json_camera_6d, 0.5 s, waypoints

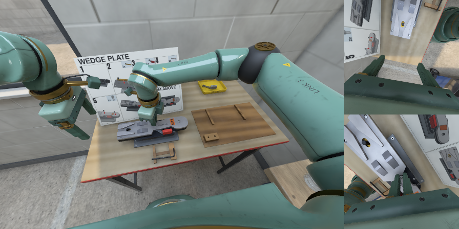R -77 30 485, 0 62 78, 21 -77 61, 9. L -272 27 371, 0 61 79, 18 78 -60, 88. Base. Head -10 52. Camera 480, 0 -62 -79
{"right": {"position": [-0.077, 0.030, 0.485], "rotation": [-0.977, -0.167, 0.132, 0.213, -0.766, 0.606], "gripper": 0.009}, "left": {"position": [-0.272, 0.027, 0.371], "rotation": [0.983, -0.147, 0.111, 0.184, 0.776, -0.603], "gripper": 0.088}, "base": [0.000, 0.000, 0.000], "head": [-0.174, 0.907]}

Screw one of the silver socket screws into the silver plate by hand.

{"right": {"position": [-0.077, 0.030, 0.486], "rotation": [-0.977, -0.165, 0.132, 0.211, -0.766, 0.607], "gripper": 0.024}, "left": {"position": [-0.272, 0.027, 0.371], "rotation": [0.983, -0.147, 0.111, 0.184, 0.776, -0.603], "gripper": 0.088}, "base": [0.000, 0.000, 0.000], "head": [-0.172, 0.904]}
